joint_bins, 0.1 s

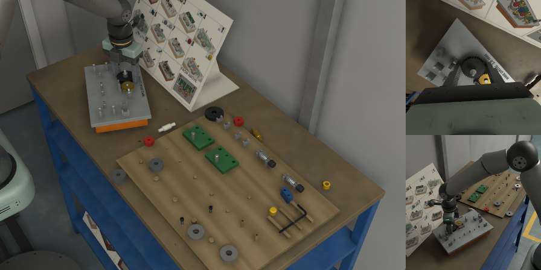R joints -7 26 3 107 -2 48 -16, 523 79 65, -1 0 -100, 44 -90 -1, 61. Torso joints 511. Base. Camera -37 -1047 1040, 43 56 -71, 80 -60 0

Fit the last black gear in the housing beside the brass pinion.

128 125 128 126 128 133 128 142 128 128 128 128
